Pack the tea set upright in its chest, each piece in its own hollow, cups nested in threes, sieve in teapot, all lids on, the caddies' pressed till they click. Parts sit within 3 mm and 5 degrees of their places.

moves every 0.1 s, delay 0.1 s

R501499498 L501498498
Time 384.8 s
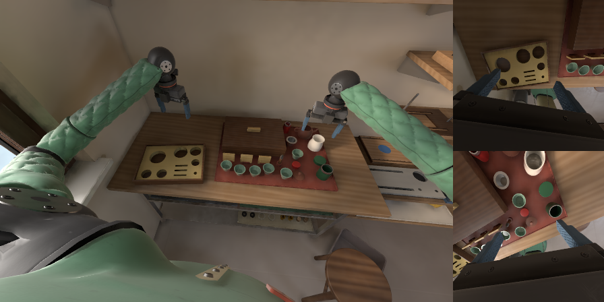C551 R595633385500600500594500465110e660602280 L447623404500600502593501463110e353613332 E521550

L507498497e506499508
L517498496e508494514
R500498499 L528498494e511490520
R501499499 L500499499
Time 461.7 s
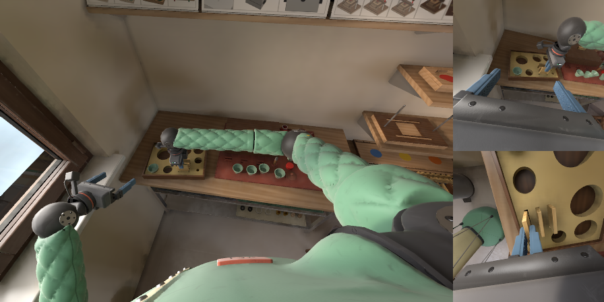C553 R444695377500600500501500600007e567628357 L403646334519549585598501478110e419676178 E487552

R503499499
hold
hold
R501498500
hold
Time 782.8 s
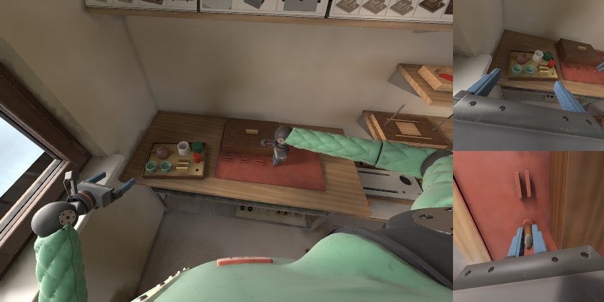C553 R567706391500600500501500600014e658607316 L402645335519549585598501478110e417676179 E487552

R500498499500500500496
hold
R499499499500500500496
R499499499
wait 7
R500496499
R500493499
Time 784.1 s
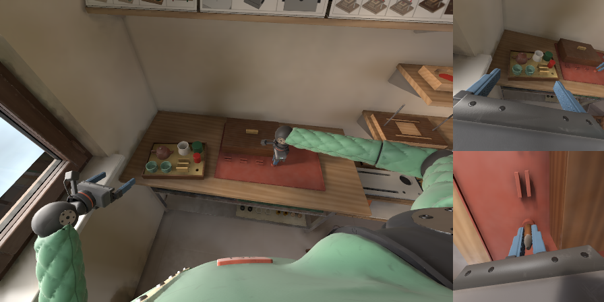C553 R567706391499600500501500600014e658607316 L402645335519549585598501478110e417676179 E487552

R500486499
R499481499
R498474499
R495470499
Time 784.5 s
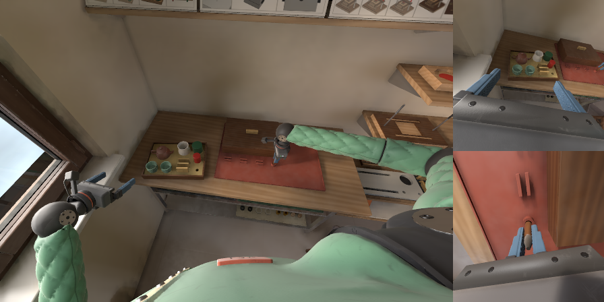C553 R567699391500600500501500600015e660604316 L402645335519549585598501478110e417676179 E487552

R487470498
R477475496
R468485495
R464494495e480513517
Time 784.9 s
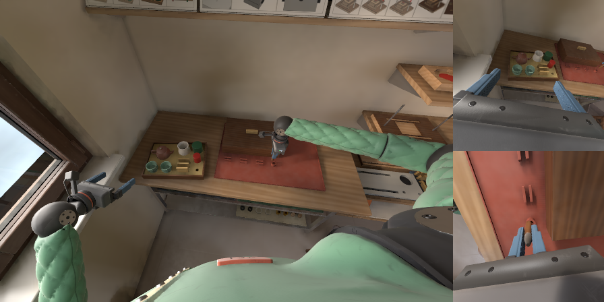C553 R559690390500600500501500600014e658604319 L402645335519549585598501478110e417676179 E487552

R460498495500500500505
R461498496
R460499495
R462498494
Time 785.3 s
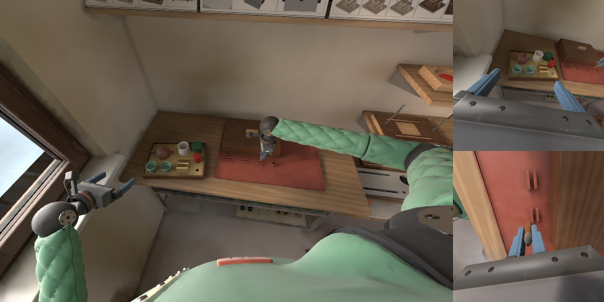C553 R543690388500600500501500600014e649611325 L402646334519549585598501478110e417676179 E487552

R462498494
R462498494
R461499495
R462499495
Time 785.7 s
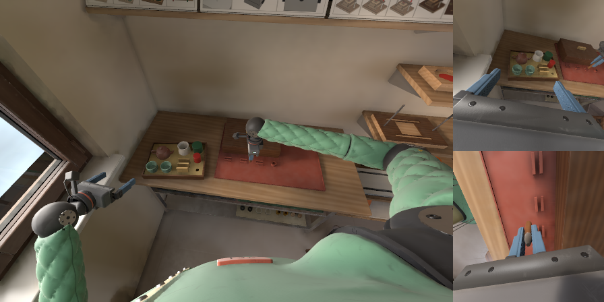C553 R530690387500600500501500600014e642616329 L402646334519549585598501478110e417676179 E487552

R462499494
R464499495
R463499495
R461499496
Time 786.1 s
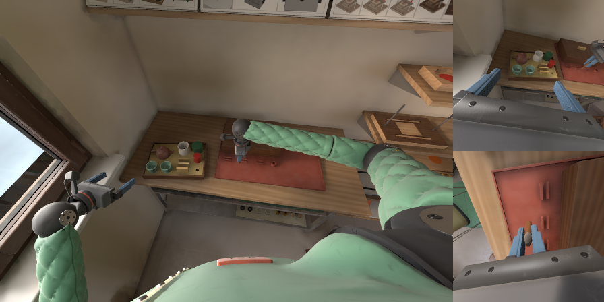C553 R513690385500600500501500600014e628624335 L403646334519549585598501478110e418676179 E487552

R461499495
R461498495e467510515
R462498494
R462497495
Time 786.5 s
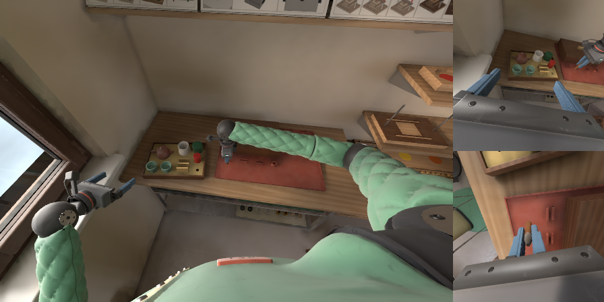C553 R500690384500600500501500600014e618628339 L403645334519549585598501478110e418676179 E487552

R463498494
R462498494
R463499494
R463499494
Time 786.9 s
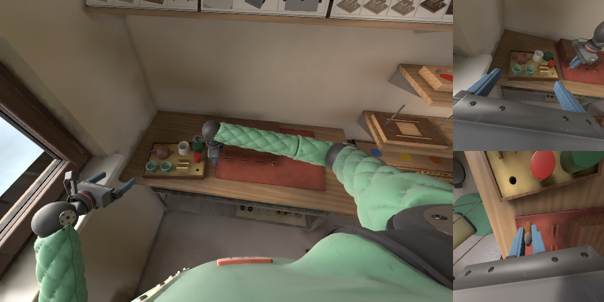C553 R482690382500600500501500600014e602632345 L403645334519549585598501478110e418676179 E487552

R464499495
R463499495
R467502496
R473507497
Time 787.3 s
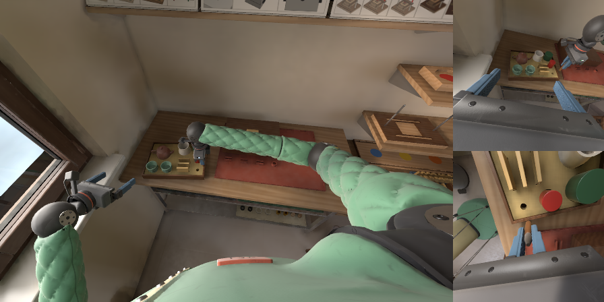C553 R467690380500600500501500600014e588636347 L403645334519549585598501478110e418676179 E487552

R482511497
R489513498
R496510499
R499506499
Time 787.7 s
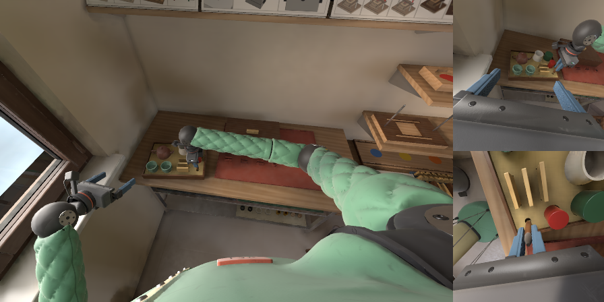C553 R462696380500600500501500600014e583638347 L403645334519549585598501478110e418676179 E487552

hold
R501500499
hold
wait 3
R503499499
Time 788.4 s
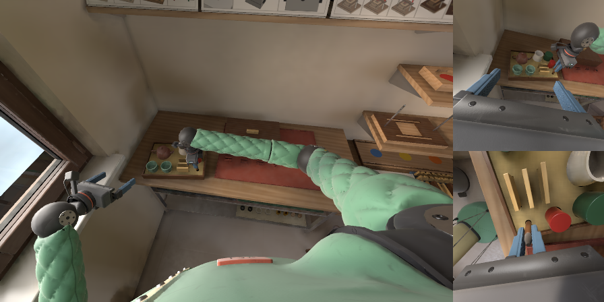C553 R462697380500600500501500600014e583638346 L403645334519549585598501478110e418676179 E487552

hold
hold
R501498500500499500500
hold
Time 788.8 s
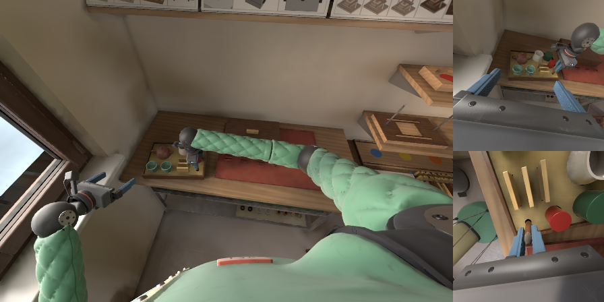C553 R462697379500600500501500600014e583638346 L403645334519549585598501478110e418676179 E487552

hold
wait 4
R501500498
R500502498
R500503498
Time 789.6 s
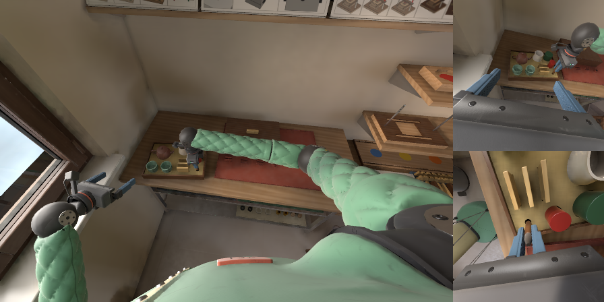C553 R462697379500600500500500600014e583638346 L403645334519549585598501478110e418676179 E487552

R500502499
R501501499
hold
hold
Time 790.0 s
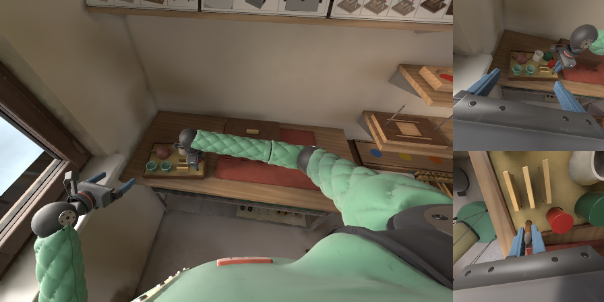C553 R462698379500600500500500600014e583639346 L403645334519549585598501478110e418676179 E487552

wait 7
R501499499
hold
hold
R501500499
R501501499
R501501498
R501501499
